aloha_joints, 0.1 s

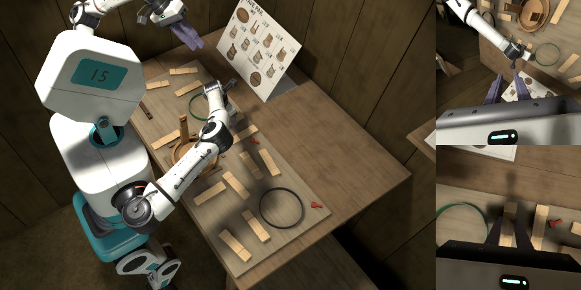R joints 101 -12 -121 59 -82 60 69, 577 88 30, 34 1 -94, 4 -100 0, 32. L joints 130 53 -84 96 -63 84 -98, 476 173 424, 43 -45 -78, -35 71 -61, 30. Torso joints 380. Base. Camera 2 -705 1299, 30 47 -83, 84 -54 0
[2.263, 0.926, -1.473, 1.671, -1.099, 1.473, -1.705, 0.24, 1.770, -0.212, -2.108, 1.038, -1.430, 1.050, 1.210, 0.25, 0.380, 0.000, 0.000, 0.000]

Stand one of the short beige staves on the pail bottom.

[2.263, 0.926, -1.473, 1.672, -1.099, 1.473, -1.704, 0.24, 1.790, -0.206, -2.095, 1.046, -1.420, 1.065, 1.204, 0.00, 0.380, 0.000, 0.000, 0.000]
